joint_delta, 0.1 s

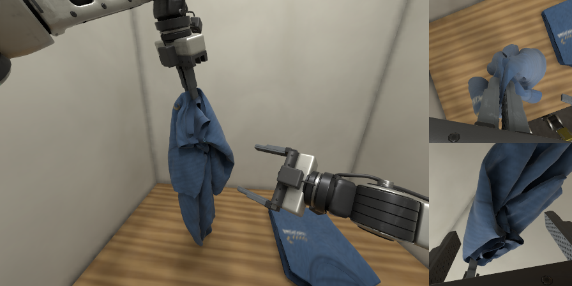R joints 74 64 -71 134 27 -26 11, 455 -70 451, 68 73 -7, -50 40 -77, 102. L joints 135 13 -98 50 -66 96 2, 533 86 625, 41 -13 -91, -58 -80 -15, 5. Torso joints 483. Base. Head 3 18. Camera 133 5 620, 95 5 -31, 5 -100 0

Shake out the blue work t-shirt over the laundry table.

R479447517472457473516484 L500501500500500500501499 B500500500
